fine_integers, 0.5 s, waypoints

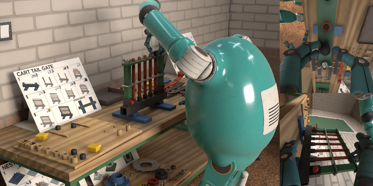R 287 -174 962, 23 95 21, -24 -16 96, 126, tips 0 -75 146, 12 74 147, -12 74 147. L 443 -124 1150, -4 -4 -100, 100 2 -4, 28, tips 0 23 145, 12 -21 146, -12 -24 146. Base. Camera -722 1568 1523, 58 -77 -28, -80 -60 -1
28725,-17380,96192,394,17882,21633,12610,0,-7496,14556,1152,7367,14672,-1151,7368,14672,44290,-12436,114960,22000,22395,-909,2771,0,2266,14518,1151,-2062,14578,-1151,-2368,14588,0,0,0

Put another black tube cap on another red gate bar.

28723,-17378,96156,403,17888,21634,12610,0,-7487,14560,1151,7360,14675,-1151,7360,14675,44355,-12316,115684,22000,22399,-915,3983,0,2889,14538,1151,-2880,14650,-1152,-2772,14611,-6,5,1
